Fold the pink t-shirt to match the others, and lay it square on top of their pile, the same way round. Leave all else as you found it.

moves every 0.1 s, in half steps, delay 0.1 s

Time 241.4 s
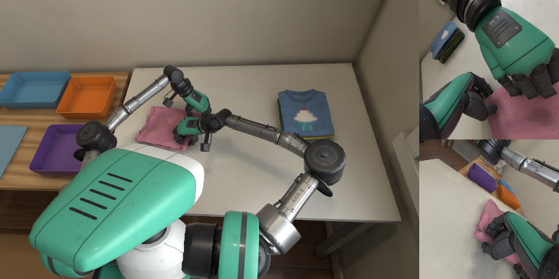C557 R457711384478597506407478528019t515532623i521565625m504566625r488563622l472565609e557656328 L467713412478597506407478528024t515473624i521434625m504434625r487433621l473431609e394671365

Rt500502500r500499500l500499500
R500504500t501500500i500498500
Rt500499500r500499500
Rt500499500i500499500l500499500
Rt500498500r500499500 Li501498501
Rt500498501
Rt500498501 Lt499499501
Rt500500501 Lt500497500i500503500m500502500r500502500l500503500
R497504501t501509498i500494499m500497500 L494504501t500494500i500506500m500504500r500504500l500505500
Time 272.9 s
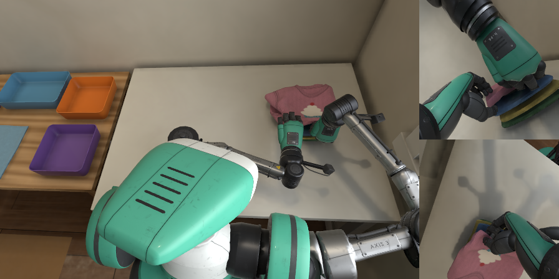C557 R582692383522558579484582445001t518542623i520559626m504557625r487551621l472553609e602654285 L552693381510571570490571430032t515476624i521430625m504430626r488430621l473428610e464674357

L472492477496514502500
L471490486495514504500
L472488496494516506500
L471486500494516506500e450476525
L467484503493518507500e446472524
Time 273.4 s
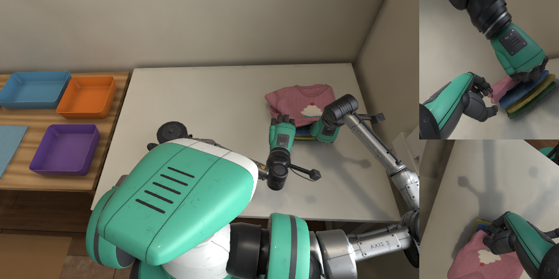C557 R582692383522558579484582445001t517542623i520559626m504557625r487551621l472553609e602654285 L546691378517574565478567429032t515476624i521430625m504430626r488430621l473428610e453673363

L466480504492518509500e443478522
Re501508503 L468480505492520509500e441488521
L470478506492520509500
L475478505492522509500
L482476502492522509500
